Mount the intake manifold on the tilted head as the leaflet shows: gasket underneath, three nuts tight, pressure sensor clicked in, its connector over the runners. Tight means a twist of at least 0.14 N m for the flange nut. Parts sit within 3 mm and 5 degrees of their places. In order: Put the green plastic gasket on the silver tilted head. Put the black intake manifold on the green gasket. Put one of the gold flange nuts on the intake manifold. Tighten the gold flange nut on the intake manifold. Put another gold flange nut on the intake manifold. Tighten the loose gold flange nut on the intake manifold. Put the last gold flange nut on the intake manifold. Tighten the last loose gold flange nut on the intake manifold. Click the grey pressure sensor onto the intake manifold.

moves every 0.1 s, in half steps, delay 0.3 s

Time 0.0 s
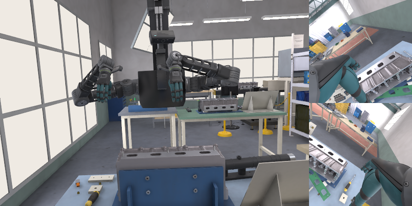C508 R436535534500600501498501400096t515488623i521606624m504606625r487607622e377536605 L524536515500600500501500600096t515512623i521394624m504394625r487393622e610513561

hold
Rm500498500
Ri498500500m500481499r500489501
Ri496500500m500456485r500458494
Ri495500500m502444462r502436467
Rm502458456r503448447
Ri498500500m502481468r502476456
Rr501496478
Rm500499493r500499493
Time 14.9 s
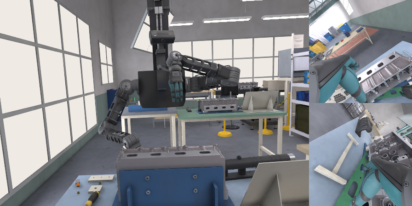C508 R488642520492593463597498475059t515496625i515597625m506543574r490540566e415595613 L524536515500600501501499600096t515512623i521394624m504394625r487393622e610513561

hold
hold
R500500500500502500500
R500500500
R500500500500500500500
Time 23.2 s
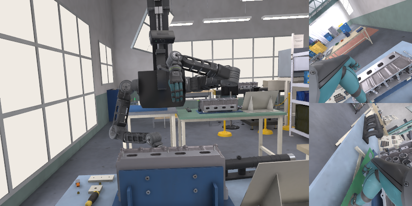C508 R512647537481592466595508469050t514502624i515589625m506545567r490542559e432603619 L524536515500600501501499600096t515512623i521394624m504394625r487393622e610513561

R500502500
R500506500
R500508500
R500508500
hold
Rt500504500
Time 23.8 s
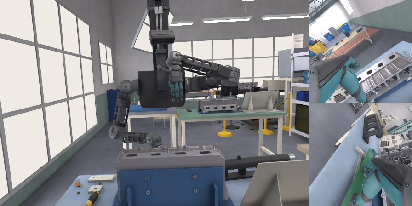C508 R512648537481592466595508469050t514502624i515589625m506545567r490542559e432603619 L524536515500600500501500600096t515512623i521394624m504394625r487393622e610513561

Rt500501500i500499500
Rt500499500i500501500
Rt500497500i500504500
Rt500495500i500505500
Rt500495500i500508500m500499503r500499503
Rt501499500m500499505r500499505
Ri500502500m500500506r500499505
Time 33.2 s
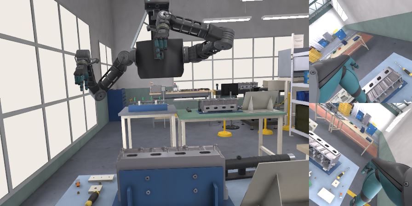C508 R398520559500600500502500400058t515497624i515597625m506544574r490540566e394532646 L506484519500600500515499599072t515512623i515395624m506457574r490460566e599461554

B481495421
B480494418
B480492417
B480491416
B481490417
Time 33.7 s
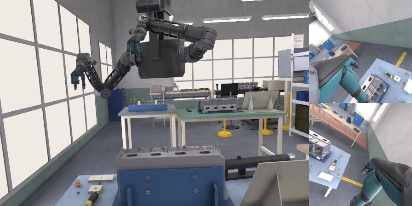C508 R378520602500600499475500403058t515497624i515597625m506544574r490540566e398532686 L472484535501600501541499591072t515512623i515395624m506457574r490460566e572461544

B483489419
B484488422
B486488426
B488489432
B489490439
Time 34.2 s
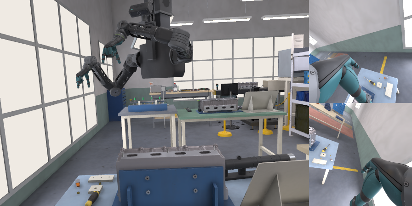C508 R368520657500600499448499415058t515497624i515597625m506544574r490540566e412532730 L437484565501600500566499575072t515512623i515395624m506457574r490460566e536461543

B491491447
B494491455
B495493464
B496495473
B498497483
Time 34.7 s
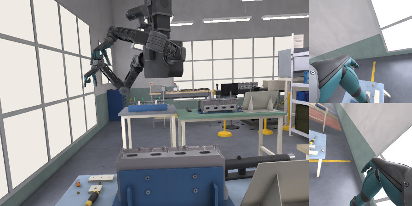C508 R369520698500600499430500429058t515497624i515597625m506544574r490540566e430532761 L416484593501600500582499558072t515512623i515395624m506457574r490460566e505461550

hold
hold
hold
hold
hold
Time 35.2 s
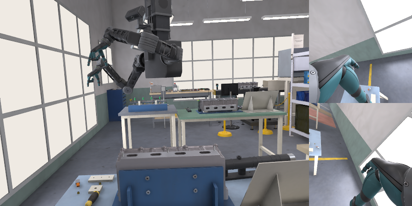C508 R370520710500600500425500434058t515497624i515597625m506544574r490540566e437532771 L410484602501600500585499552072t515512623i515395624m506457574r490460566e494461554

hold
hold
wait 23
L529536485500484500500t500495502i500508502
L557570470500468500500
L573588464500460500500t500496501
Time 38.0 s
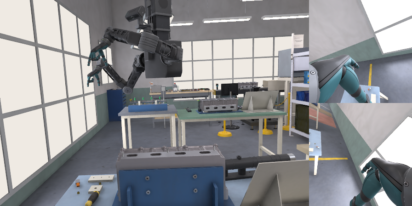C508 R370520710500600500425500434058t515497624i515597625m506544574r490540566e437532771 L410484602501600500585500552072t515512623i515395624m506457574r490460566e494461554

L570586464500460500500t500497501i500503501
L570586464500460500500t500490502i500509502m500500498r500500498e545528479
L570586464501460498500t500496501i500503501m500500499r500500499e549508479
L571586463501460498500t500489502i500510501m500500498r500500498e547512482
L571586463500460500500t500483501i501517500m500500497r500500497e543524485
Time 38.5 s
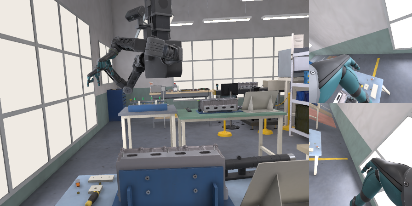C508 R370520710500600500425500434058t515497624i515597625m506544574r490540566e437532771 L425502594500600500567500574062t515507625i515403626m506457574r490460566e503469548

L570586464498460499500t500478501i501521500e542522486
L570586464499460497500t500484500i501514499m500500497r500500497e541516488
L569586463501458498500t500517497i499480498m500500504r500500503e543522489
L569586463500458500500m500500504r500500504e544530490
L569588463500460500500
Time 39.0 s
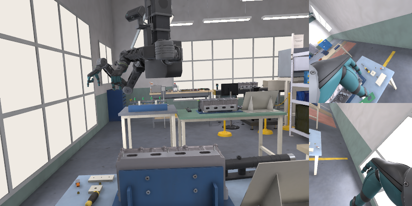C508 R370520710500600500425500434058t515497624i515597625m506544574r490540566e437532771 L444525585500600500536500593028t515484627i516425627m506456571r490460562e515474544

L567588462501460498500
L565588461501458498500t500502500
L564588460499458497500
L563588457499458497500
L561588456501458498500e537520502
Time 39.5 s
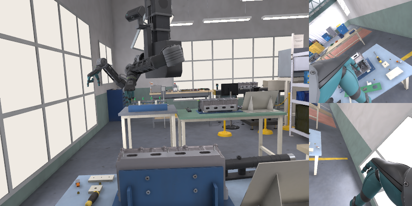C508 R370520710500600500425500434058t515497624i515597625m506544574r490540566e437532771 L462548575500600501499499600059t515504624i515403625m506457574r490460566e527482542

L560588455501458498500
L558588454501458498500
L558590454502458497500
L556590453502458497500
L555590452500456496500
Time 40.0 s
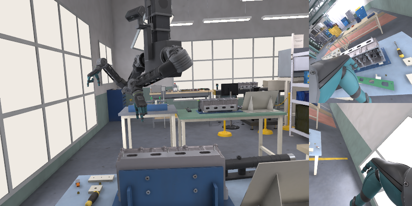C508 R370520710500600500425500434058t515497624i515597625m506544574r490540566e437532771 L478571563502600502461499592059t515504625i515403625m506456574r490460566e537489542

L555590452500456496500
L555590452502456497500
L553590451501456498500
L553590451501456498500
L553590451502458497500
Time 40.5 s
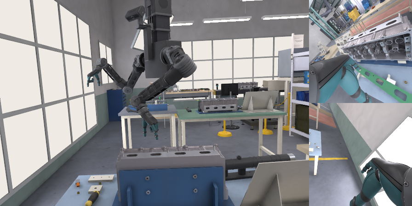C508 R370520710500600500425500434058t515497624i515597625m506544574r490540566e437532771 L493595551504600504428500570059t515504625i515403625m506456574r490460566e542496544

L552590452502460497500e485532512
L546586458501464498500e479536515
L532578473500476500500e475540517
L518568490500490500500
L506540499
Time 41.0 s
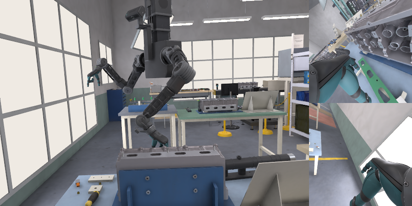C508 R370520710500600500425500434058t515497624i515597625m506544574r490540566e437532771 L507619538505600507407502538059t515504625i515403625m506456574r490460566e541504547

L500514500
L499500497
hold
hold
L502532497
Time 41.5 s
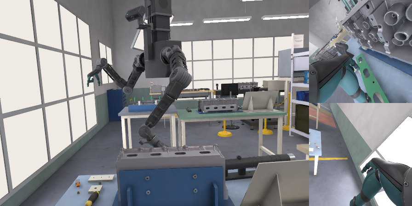C508 R370520710500600500425500434058t515497624i515597625m506544574r490540566e437532771 L510631536504600508405502530059t515504625i515403625m506456574r490460566e536512550

L503562495
L504570498
L502558497
L502542497
L500528500
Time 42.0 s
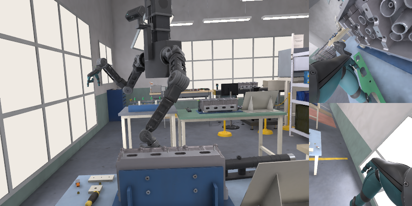C508 R370520710500600500425500434058t515497624i515597625m506544574r490540566e437532771 L511639535504600508405502530059t515504625i515403625m506456574r490460566e534516553

L500512500
L500504500
hold
hold
hold
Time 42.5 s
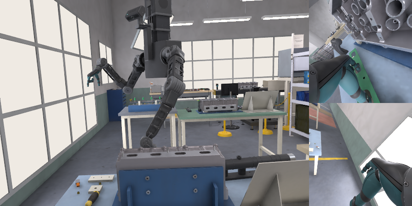C508 R370520710500600500425500434058t515497624i515597625m506544574r490540566e437532771 L511647535504600508405502531059t515504625i515403625m506456574r490460566e528524559

Lt500496500i500505500
hold
Lt500496500i500505500
Lt500496500i500505500
Lt500499500i500501500
Lt500495501i500505501m500500499r500500499
Lt500494501m500500497r500500497
Li501507501
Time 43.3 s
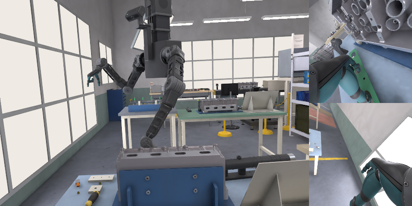C508 R370520710500600500425500434058t515497624i515597625m506544574r490540566e437532771 L511647535504600508405502531053t515500624i515408625m506456574r490460566e529524559

Lt500494500m500500497r500500497
Li500506500m500500497r500500497
Lm500500497
Lm500500497r500499498
hold
hold
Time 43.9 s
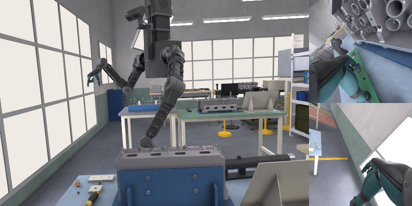C508 R370520710500600500425500434058t515497624i515597625m506544574r490540566e437532771 L511647535504600508405502531052t515499624i515409626m506456570r490460561e529524559

L500482500m500499499r500499499
L500460500500502500500
L502430501e534444458
L501408506500504500500e543430451
L500396507501504498500
L502396508501506498500
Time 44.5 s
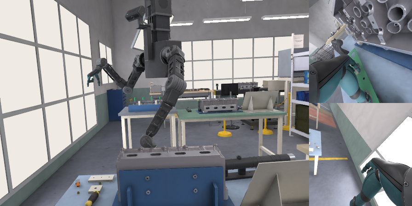C508 R370520710500600500425500434058t515497624i515597625m506544574r490540566e437532771 L511643535504600507405502531052t515499624i515409625m506456567r490458559e531521557

L499396509
L499396509500504500500
L500396507500506500500
L500396507
L500396507501504498500
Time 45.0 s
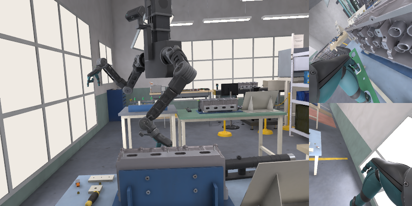C508 R370520710500600500425500434058t515497624i515597625m506544574r490540566e437532771 L511618537505600507406502535052t515499624i515409625m506455566r490458559e544503547

L499398509501508498500
L501412506501516498500
L500430500501526498500
L499452494500540500500
L498470492500552500500
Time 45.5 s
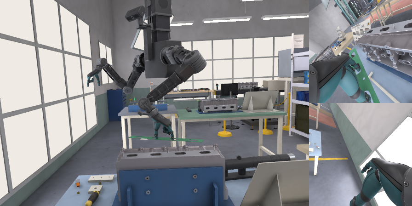C508 R370520710500600500425500434058t515497624i515597625m506544574r490540566e437532771 L511590539505600506408502540052t515499624i515409625m506455566r490458559e557490545

L499480487500558500500
L498482485500558500500
L500484478500558500500
L501486472500558500500
L499488464500560500500
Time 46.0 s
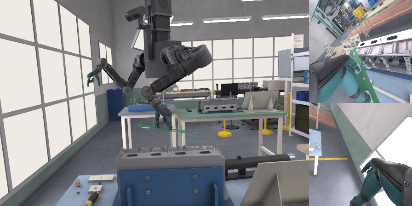C508 R370520710500600500425500434058t515497624i515597625m506544574r490540566e437532771 L511578537507600505430502571052t515499624i515409625m506455566r490458559e566483546

L499490457500560500500
L499492450499560502500
L499492442499558502500
L500494436499558502500e540478523
L500494433500558500500e534484522
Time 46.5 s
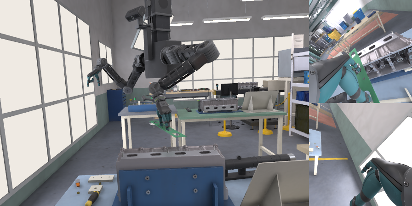C508 R370520710500600500425500434058t515497624i515597625m506544574r490540566e437532771 L511575529509600501476502597052t515499624i515409625m506455566r490458559e576477551

L501496435500560500500
L499496435499560502500
L501498435499558502500
L500500436502556501500
L501498443502550501500
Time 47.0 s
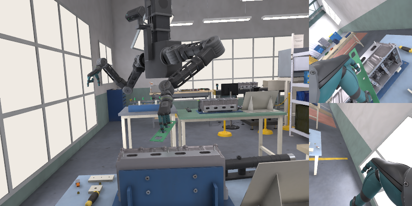C508 R370520710500600500425500434058t515497624i515597625m506544574r490540566e437532771 L511573513509600496530501596052t515499624i515409625m506455566r490458559e585471556

L500498452499542502500
L500500460499538502500
L500500467499532502500e480492487
Re503496502 L500500474500524500500e480492487
L501500479500518500500e483498489
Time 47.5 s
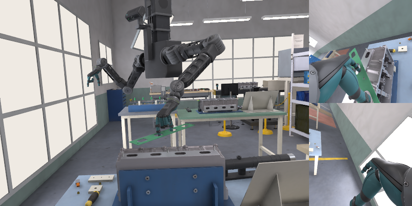C508 R370520710500600500425500434058t515497624i515597625m506544574r490540566e437532771 L511573497506600493570501571052t515499624i515409625m506455566r490458559e585469556

L500502481500516500500e488508492
L501498477497518501500e493510496
L501500479498518499500
L500500478500520500500
L499502471500528500500
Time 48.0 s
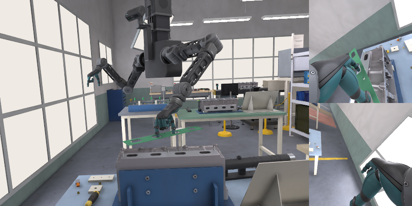C508 R370520710500600500425500434058t515497624i515597625m506544574r490540566e437532771 L511573491503600492584502555052t515499624i515409625m506455566r490458559e581468553

L499500464500534500500
L500500460500536500500
L500500455500540500500
L498502451498544499500
L497502456498540499500
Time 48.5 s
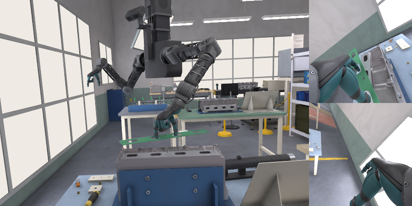C508 R370520710500600500425500434058t515497624i515597625m506544574r490540566e437532771 L511574483502600491594502535052t515499624i515409625m506455566r490458559e578474551

L499504468499530497500
L502502482499516497500
hold
hold
hold
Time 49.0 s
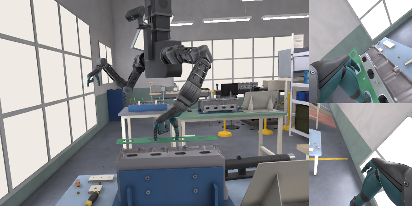C508 R370520710500600500425500434058t515497624i515597625m506544574r490540566e437532771 L510574472499600491600501501052t515499624i515409625m506455566r490458559e565485546

hold
L502516511496502500500
L505530522494502498500
L506538528492502497500
L504534524493502500500
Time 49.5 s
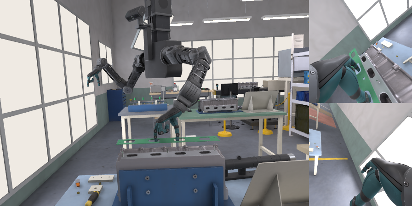C508 R370520710500600500425500434058t515497624i515597625m506544574r490540566e437532771 L511574472499600491600500499052t515499624i515409625m506455566r490458559e564486546

L503530514496502500500
L503524507498500499500
L499514502
hold
hold
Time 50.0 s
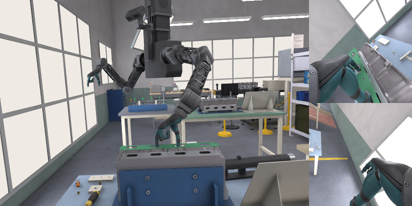C508 R370520710500600500425500434058t515497624i515597625m506544574r490540566e437532771 L512583477500599485600499497052t515499624i515409625m506455566r490458559e567485547

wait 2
L502502501
L502504501497500501500
L502508501
L499512502
L498514499
L498512499
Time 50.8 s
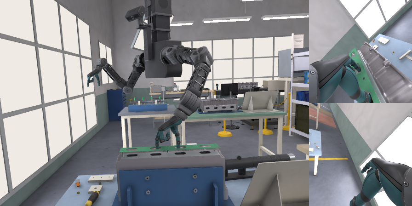C508 R370520710500600500425500434058t515497624i515597625m506544574r490540566e437532771 L512585477500599484600499497052t515499624i515409625m506455566r490458559e567486547

L500508500t499494501i501505501
hold
hold
hold
hold
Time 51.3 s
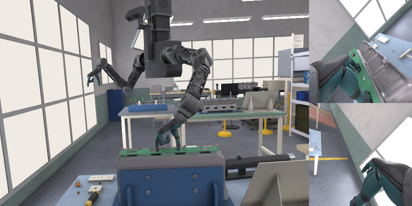C508 R370520710500600500425500434058t515497624i515597625m506544574r490540566e437532771 L512588477500599484600499497052t515499624i515409625m506455566r490458559e565488547

L500504500
L500510500
L500516500
L500516500t500496500i500505500
Lt500499500i500502500
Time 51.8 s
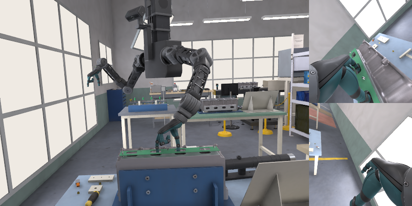C508 R370520710500600500425500434058t515497624i515597625m506544574r490540566e437532771 L512588477500599484600499498052t515499625i515408626m506455566r490458559e565488547

Lt500501500i500499500
Lt500501500i500498500
hold
hold
hold
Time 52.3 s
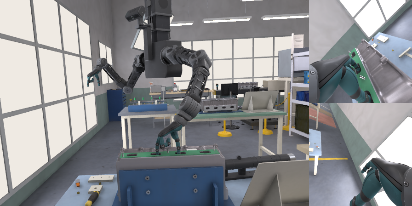C508 R370520710500600500425500434058t515497624i515597625m506544574r490540566e437532771 L512591477500599484600499497055t515501625i515407626m506455566r490458559e564490547

hold
L499478502
L501452503
L502420508i500499500m500500501r500500501
L502408515i500498500m500501504r500501503
L501434513t500501500m500501505r500501505
Lm500501505r500501505
Lm500500504
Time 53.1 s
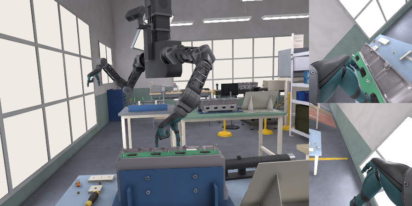C508 R370520710500600500425500434058t515497624i515597625m506544574r490540566e437532771 L512579479500599484600499498055t515501625i515406626m506455567r490458560e569484548

Lt500501500
Lr500500501
Lm500500501
Li500499500m500500501
Lt500502500i502496500m499499512
Lt500506500i505493500m499490532
Lt500508499i507492499m499461547
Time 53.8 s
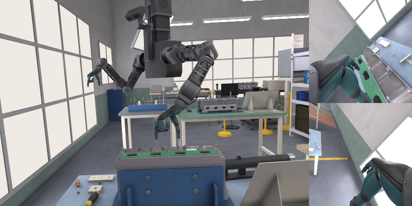C508 R370520710500600500425500434058t515497624i515597625m506544574r490540566e437532771 L512573480500599484600499497057t515502625i515405626m506456574r490459566e573478549

Lt500508499i507494499m501441538
Li504497499m501455519
Lm501474502
Lm500489499
hold
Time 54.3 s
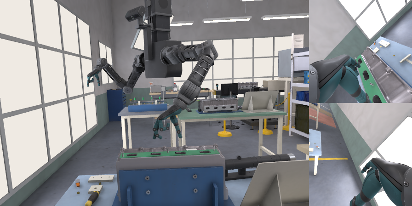C508 R370520710500600500425500434058t515497624i515597625m506544574r490540566e437532771 L512573480500599484600499497093t515511623i523395624m506412625r490459566e573478549

hold
hold
L481490530504484500500t500491501i500508500m500511500
L463482562508468498500
L457480575510464499500t500492501i500505500m500505500
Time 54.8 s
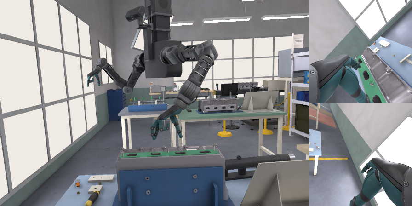C508 R370520710500600500425500434058t515497624i515597625m506544574r490540566e437532771 L512573480500599484600499497096t515512623i523398625m506394625r490459566e573478549

L459482571510466499500m500501500
L462482566510468499500t500494501i500501500m500503500r500500499
L464482560508470498500t500498500i501500500m500501500r500501500e504466505
L466484557507470500500t500494500i500502500m500503500r500500499e501470503
L467486555507472500500t500501499m501500500r500500501e499476502
